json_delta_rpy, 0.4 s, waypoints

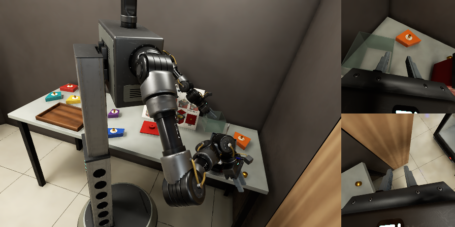R 404 -511 191, 34 -52 -78, -84 -55 0, 32. L 664 38 162, 72 -36 -59, -43 -90 2, 44. Base. Camera -173 -840 841, 42 74 -52, 90 -42 13

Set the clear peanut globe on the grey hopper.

{"right": {"position": {"x": 0.3, "y": -0.4, "z": -0.3}}, "left": {"position": {"x": 19.8, "y": 5.2, "z": -23.2}, "rotation": {"roll": 0.0, "pitch": -1.5, "yaw": 2.0}}}
